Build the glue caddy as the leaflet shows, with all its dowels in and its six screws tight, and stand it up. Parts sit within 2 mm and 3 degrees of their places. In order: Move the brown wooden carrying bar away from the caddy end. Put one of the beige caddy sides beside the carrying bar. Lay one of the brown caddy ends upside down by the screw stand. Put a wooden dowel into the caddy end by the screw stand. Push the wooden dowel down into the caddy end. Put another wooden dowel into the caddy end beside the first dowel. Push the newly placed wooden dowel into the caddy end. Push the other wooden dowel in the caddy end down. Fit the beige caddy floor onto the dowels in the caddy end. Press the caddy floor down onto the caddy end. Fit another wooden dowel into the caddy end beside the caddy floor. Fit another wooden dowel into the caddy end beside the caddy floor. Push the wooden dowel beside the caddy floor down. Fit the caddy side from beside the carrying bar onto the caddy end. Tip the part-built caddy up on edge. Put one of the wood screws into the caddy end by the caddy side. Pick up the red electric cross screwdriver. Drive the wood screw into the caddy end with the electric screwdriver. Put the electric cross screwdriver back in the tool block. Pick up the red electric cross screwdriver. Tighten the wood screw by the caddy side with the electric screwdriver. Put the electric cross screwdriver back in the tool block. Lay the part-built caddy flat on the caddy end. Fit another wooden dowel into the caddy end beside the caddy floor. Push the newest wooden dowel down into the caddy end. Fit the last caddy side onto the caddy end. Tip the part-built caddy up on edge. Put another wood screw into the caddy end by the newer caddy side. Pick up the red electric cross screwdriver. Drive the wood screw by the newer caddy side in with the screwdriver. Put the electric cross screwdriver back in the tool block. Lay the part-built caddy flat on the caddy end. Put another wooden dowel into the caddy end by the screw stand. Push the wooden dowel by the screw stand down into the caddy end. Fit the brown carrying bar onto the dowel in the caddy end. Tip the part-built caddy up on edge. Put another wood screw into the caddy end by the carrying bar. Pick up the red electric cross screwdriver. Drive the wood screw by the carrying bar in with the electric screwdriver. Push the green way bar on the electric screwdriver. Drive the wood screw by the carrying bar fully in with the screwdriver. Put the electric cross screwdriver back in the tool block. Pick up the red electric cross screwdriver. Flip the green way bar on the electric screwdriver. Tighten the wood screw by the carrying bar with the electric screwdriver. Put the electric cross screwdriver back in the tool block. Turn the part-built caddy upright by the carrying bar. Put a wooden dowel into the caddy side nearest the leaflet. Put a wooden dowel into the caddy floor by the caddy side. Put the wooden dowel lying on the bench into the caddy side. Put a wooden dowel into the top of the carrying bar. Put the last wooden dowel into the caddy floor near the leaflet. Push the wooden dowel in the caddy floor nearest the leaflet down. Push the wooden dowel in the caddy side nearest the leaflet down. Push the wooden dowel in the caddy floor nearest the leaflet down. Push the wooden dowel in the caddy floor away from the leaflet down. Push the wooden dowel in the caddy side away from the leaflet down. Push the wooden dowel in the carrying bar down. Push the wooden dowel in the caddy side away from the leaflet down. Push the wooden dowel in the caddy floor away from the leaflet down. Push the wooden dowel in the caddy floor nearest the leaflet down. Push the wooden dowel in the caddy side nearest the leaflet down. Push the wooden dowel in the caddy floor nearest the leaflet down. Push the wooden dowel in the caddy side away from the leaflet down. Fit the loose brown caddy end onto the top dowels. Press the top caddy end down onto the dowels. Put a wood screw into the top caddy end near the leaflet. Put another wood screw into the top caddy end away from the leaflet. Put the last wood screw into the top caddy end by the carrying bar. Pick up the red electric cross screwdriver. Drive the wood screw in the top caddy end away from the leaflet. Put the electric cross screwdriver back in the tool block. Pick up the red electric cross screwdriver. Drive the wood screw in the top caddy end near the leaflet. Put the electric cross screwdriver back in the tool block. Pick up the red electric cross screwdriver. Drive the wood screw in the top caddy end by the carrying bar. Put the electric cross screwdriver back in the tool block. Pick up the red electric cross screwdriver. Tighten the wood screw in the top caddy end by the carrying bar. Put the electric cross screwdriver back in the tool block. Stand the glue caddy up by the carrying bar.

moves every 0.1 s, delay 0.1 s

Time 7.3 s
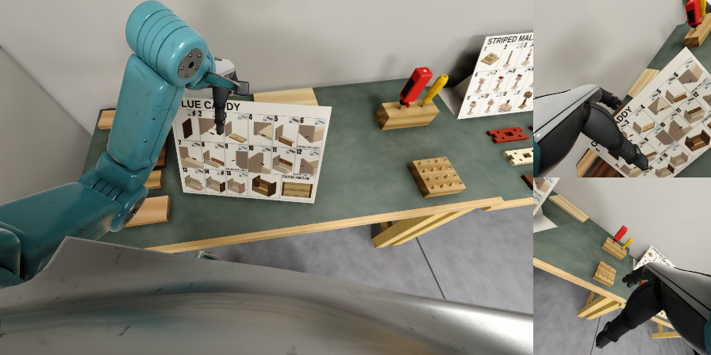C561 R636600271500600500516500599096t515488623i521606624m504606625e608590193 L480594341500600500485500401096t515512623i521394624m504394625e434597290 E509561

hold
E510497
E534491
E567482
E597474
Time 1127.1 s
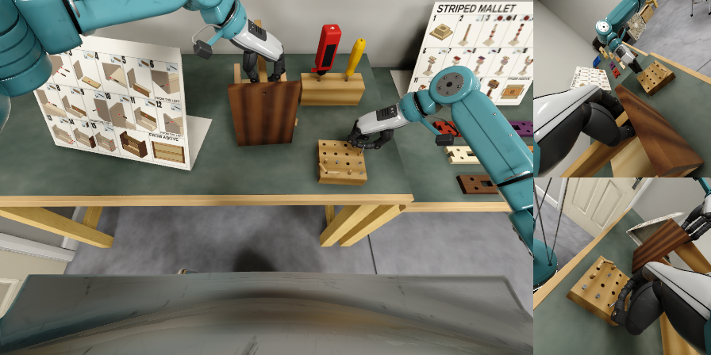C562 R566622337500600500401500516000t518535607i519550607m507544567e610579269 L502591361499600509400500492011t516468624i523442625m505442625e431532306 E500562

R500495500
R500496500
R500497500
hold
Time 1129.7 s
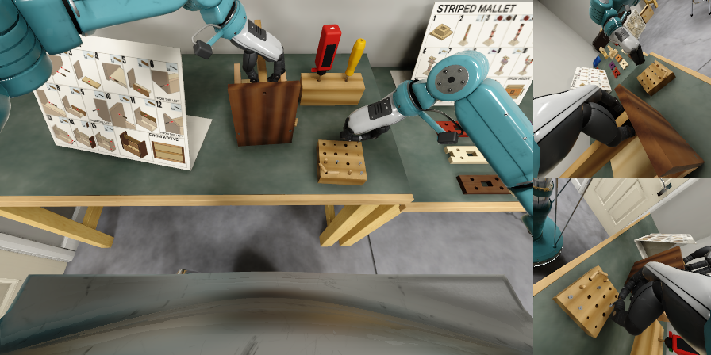C562 R557609334512595528401513498000t518535607i519550607m507544567e613577268 L502591361499600509400500492011t516468624i523442625m505442625e431532306 E500562

R484492494509492495500
R484492493510492495500
R484492493510493495500
R484493494510493495500
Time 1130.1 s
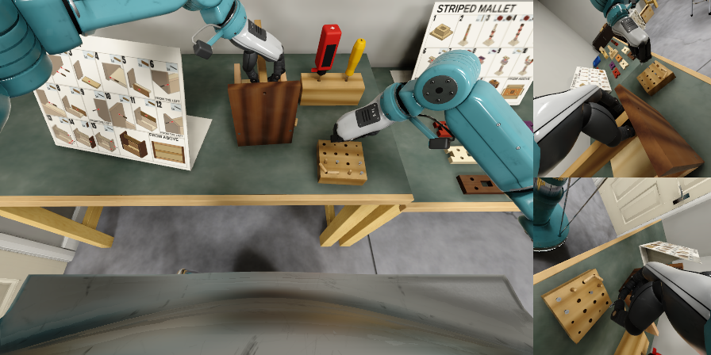C562 R550605332515589543403521489000t518535607i519550607m507544567e612577269 L503591361499600509400500492011t516468624i523442625m505442625e431532306 E500562

R485493495510492495500
R485494495510492494500
R485495495510493494500
R485496496510493495500
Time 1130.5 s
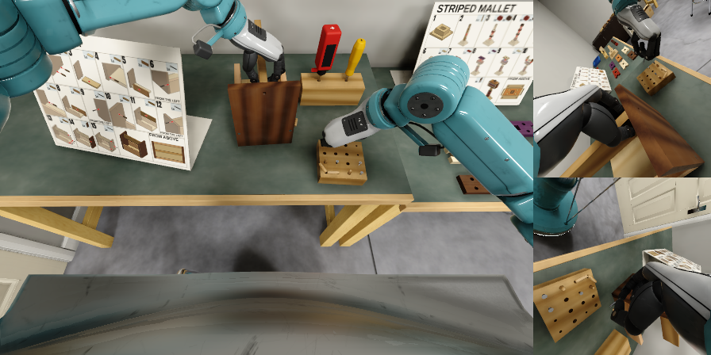C562 R543602330516580558407532482000t518535607i519550607m507544567e610578270 L502591361499600509400500492011t516468624i523442625m505442625e431532306 E500562

R486495498509492495500
R485495499509492495500
R484495499510492495500
R484495500510492495500
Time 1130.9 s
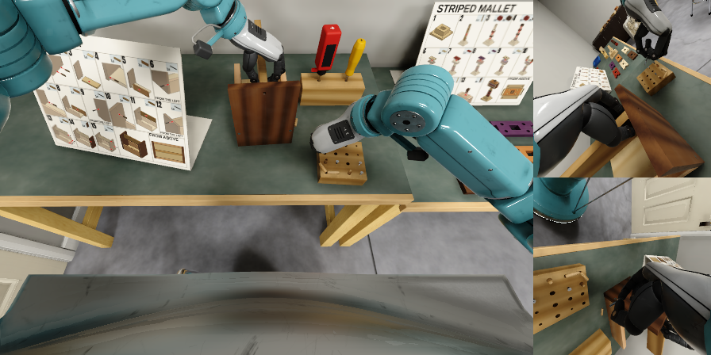C562 R537599330514569571412542477000t518535607i519550607m507544567e607579272 L502591361499600509400500492011t516468624i523442625m505442625e431532306 E500562

R485495501510493494500
R484495501510493494500
R484496501510493495500
R484496502510492495500
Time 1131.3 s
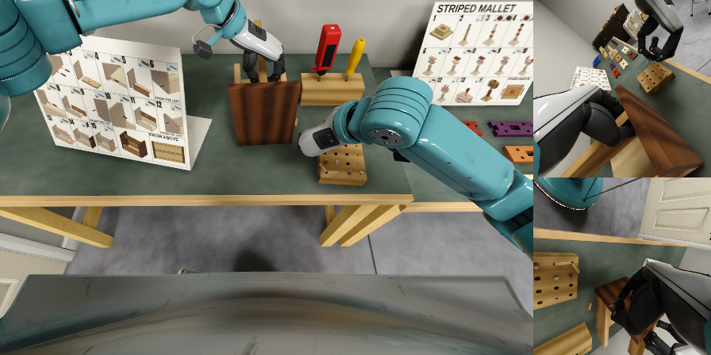C562 R530597331512557582419553475000t518535607i519550607m507544567e603580275 L502591361499600509400500492011t516468624i523442625m505442625e431532306 E500562

R485496502510492495500
R485497502510492495500
R485497502510492495500
R486496502510493494500
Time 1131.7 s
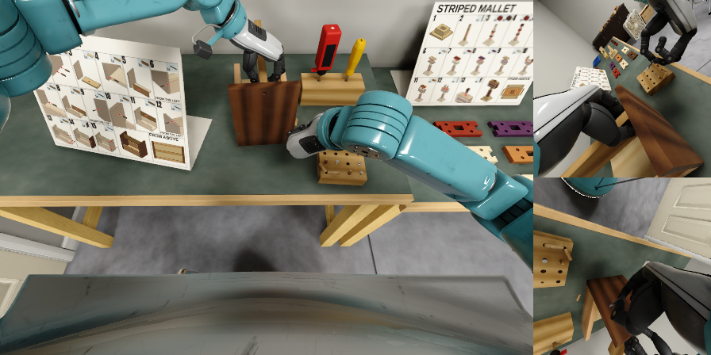C562 R523595332505543590426562474000t518535607i519550607m507544567e599581278 L502591361499600509400500492011t516468624i523442625m505442625e431532306 E500562

R486497502510493494500
R485498502510492495500
R485498503510492495500
R485498505509493495500
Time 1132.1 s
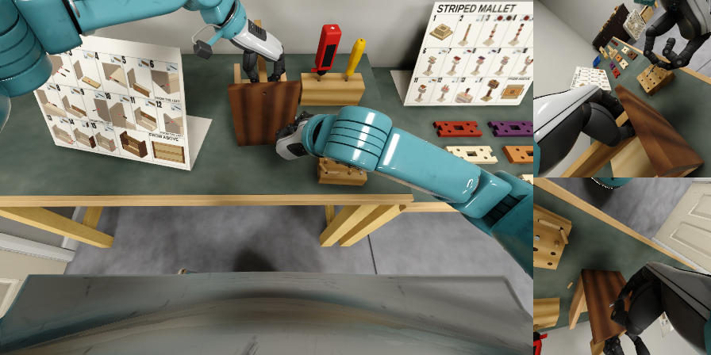C562 R516593333498529596435572477000t518535607i519550607m507544567e596581280 L503591361499600509400500492011t516468624i523442625m505442625e431532306 E500562

R484498507508494496500
R482497508507495497500
R481496509506495497500
R481496510505496497500
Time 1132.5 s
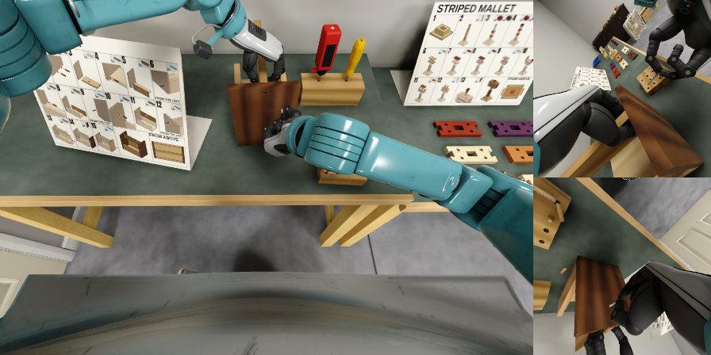C562 R508591337491519598441578480000t518535607i519550607m507544567e591581283 L502591361499600509400500492011t516468624i523442625m505442625e431532306 E500562

R485497510504497497500
R488499508503497498500
R492499507502498499500
R495499506501499500500
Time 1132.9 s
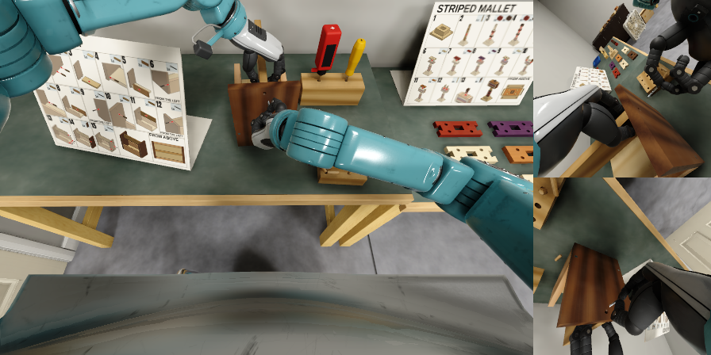C562 R503590340488514598444581482000t518535607i519550607m507544567e586580286 L503591361499600509400500492011t516468624i523442625m505442625e431532306 E500562

R497500503501499500500
hold
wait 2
R500500501
R500500502
